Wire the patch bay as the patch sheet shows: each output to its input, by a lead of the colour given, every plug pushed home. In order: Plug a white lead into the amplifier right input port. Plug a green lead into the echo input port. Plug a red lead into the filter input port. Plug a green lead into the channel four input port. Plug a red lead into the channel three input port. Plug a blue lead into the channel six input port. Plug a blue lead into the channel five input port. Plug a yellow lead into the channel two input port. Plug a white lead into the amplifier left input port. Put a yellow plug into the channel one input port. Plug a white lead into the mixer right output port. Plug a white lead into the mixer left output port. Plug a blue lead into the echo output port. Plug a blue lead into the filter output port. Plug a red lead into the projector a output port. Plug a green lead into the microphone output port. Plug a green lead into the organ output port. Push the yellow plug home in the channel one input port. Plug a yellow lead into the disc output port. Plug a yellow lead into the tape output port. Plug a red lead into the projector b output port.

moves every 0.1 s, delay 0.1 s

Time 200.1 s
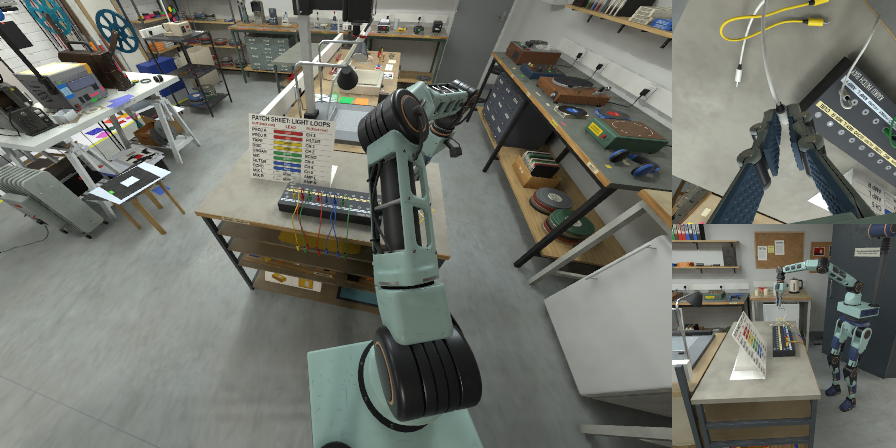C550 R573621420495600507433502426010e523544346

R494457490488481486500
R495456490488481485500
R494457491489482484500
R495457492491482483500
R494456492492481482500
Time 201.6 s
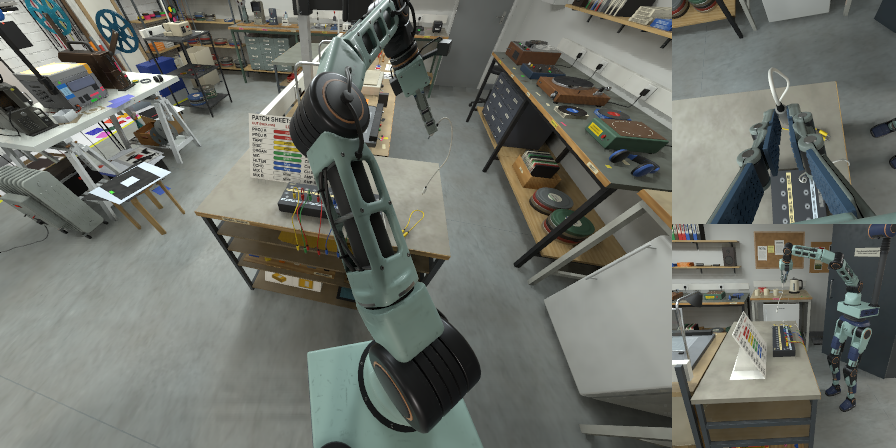C550 R568573411557582497495499400010e497535333

hold
hold
hold
R499501500
hold
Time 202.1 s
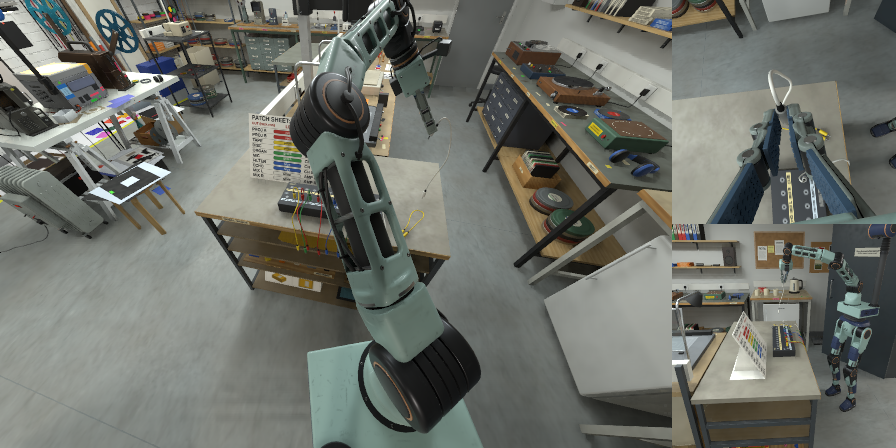C550 R567574411557582497495499400010e497535333

R500500501
hold
R500500500
hold
hold
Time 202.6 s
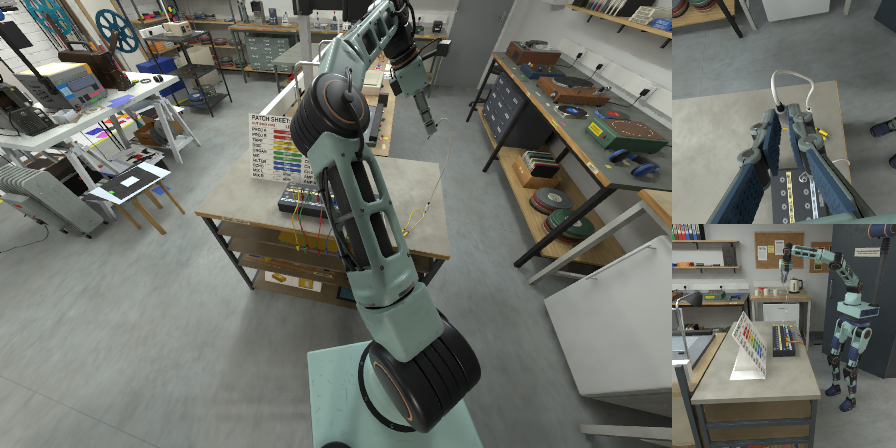C550 R567574411557582497495499400010e497535333

hold
hold
hold
R500500497
R499501494500499499500
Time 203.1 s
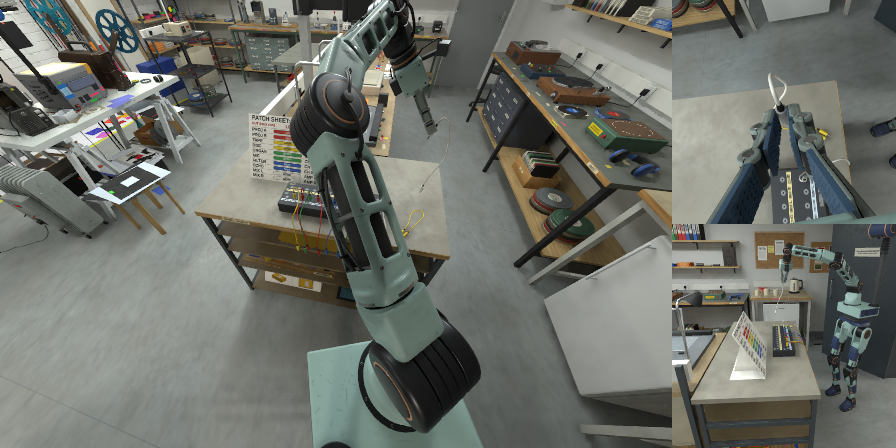C550 R567574411557582497495499400010e497535333

R497503489
R495504484
R494506478
R492507473500499499500
R490509466
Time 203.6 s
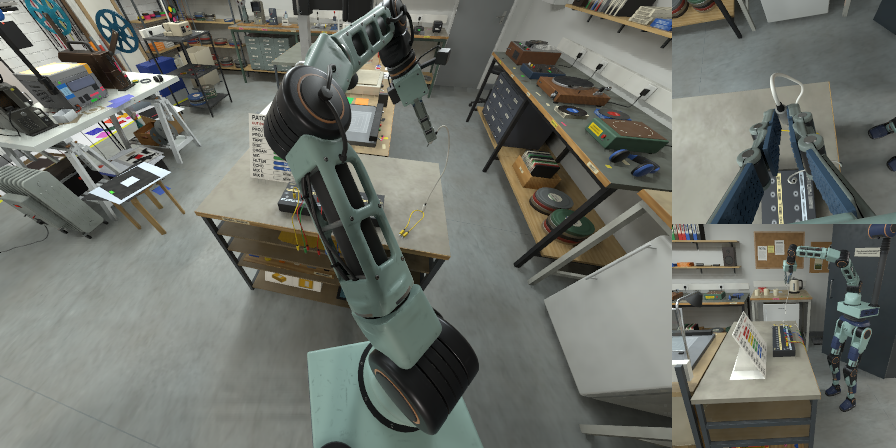C550 R565577401558581498497500400010e488530323

R488510460500498499500
R487513455499498499500e472489459
R485516450499498498500e471493455
R482518451499498498500
R481520453499496497500
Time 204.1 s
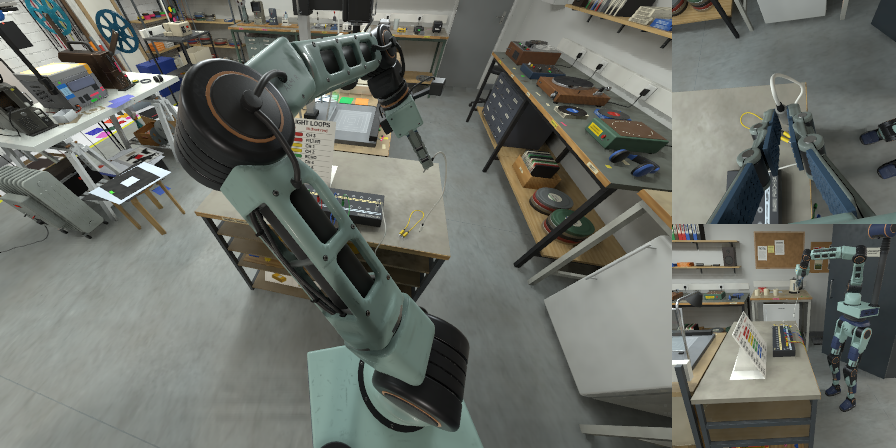C550 R557584377560580502502501400010e473524299

R478524457499495496500
R476526463499494495500
R473530471500492494500
R472533477500490494500
R469536483500489494500
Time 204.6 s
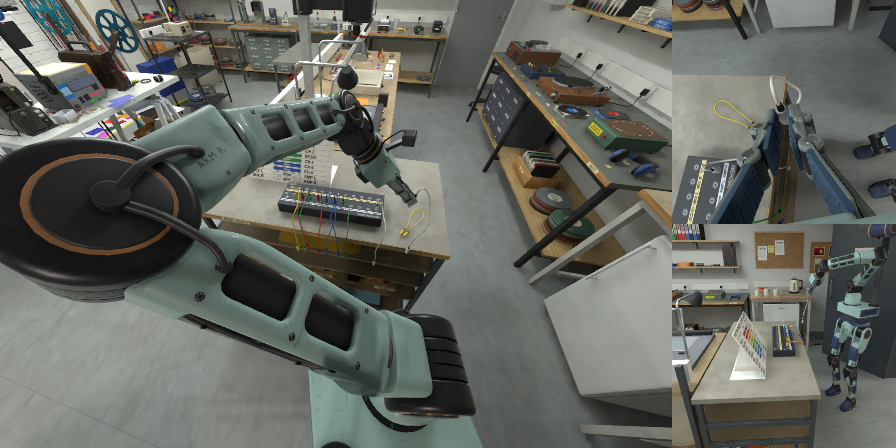C550 R544600359567573511517500401010e460530274

R468538490501488494500
R469538500502486493500
R471538508502485494500
R477535515502485495500
R482532521502485496500
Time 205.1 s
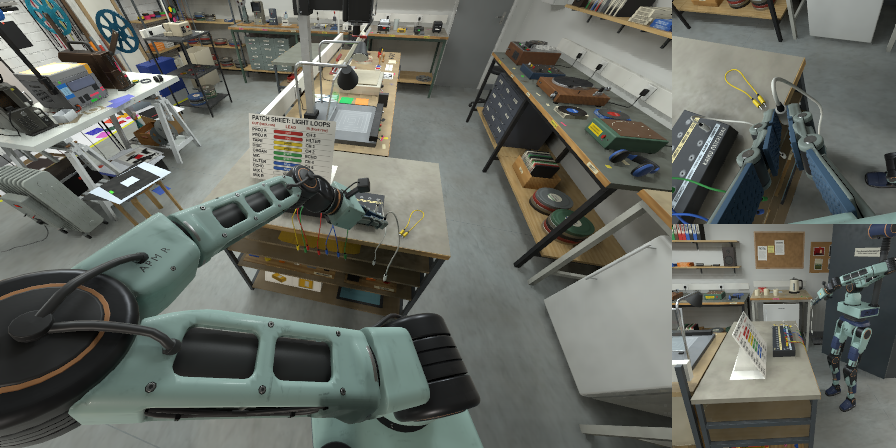C550 R528620360571563531541499409010e450545261

R487530526502486497500
R491528531502486498500
R496523536501486499500
R500520541501486499500
R504517544501487500500
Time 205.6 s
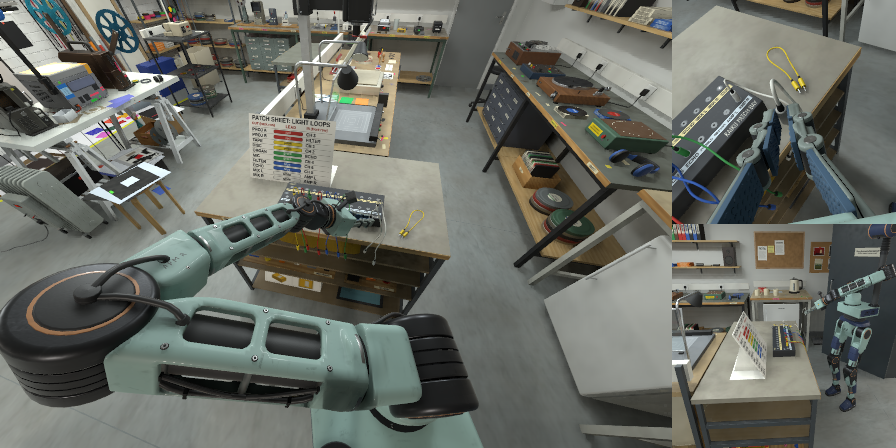C550 R524634377564559550562499422010e446552272

R507515546500487501500
R509514547500486501500
R510514545500486501500
R509514541501487501500
R508514535501488501500
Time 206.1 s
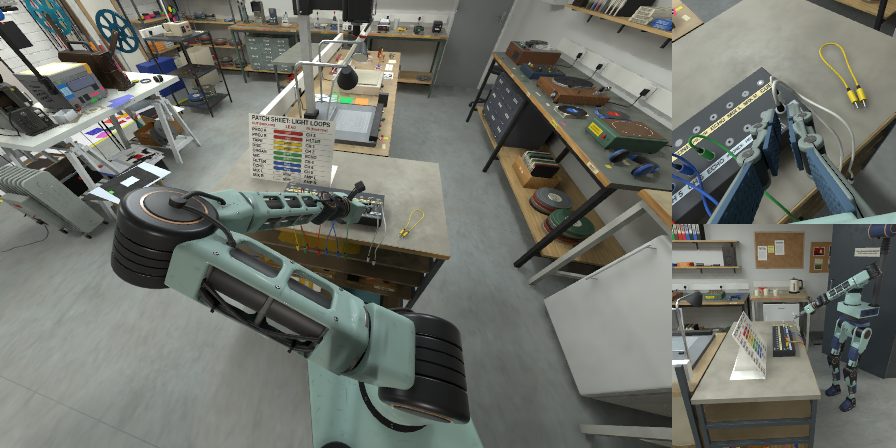C550 R529643401550559563579499438010e453549297

R507515530500489500500
R506515526500490500500
R505514521500492500500
R504512516500493501500
R502511511500494501500
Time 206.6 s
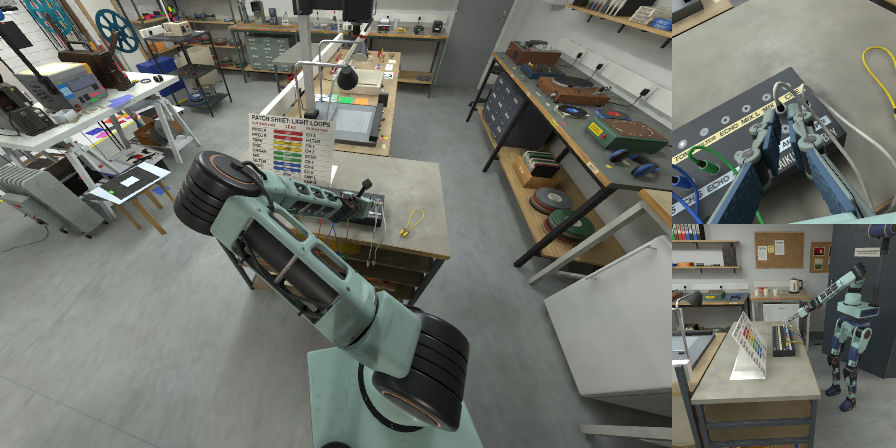C550 R531651413539559571588499452010e461550314

R502510507500496500500
R501509504500498500500
R500507501
R500505500
hold
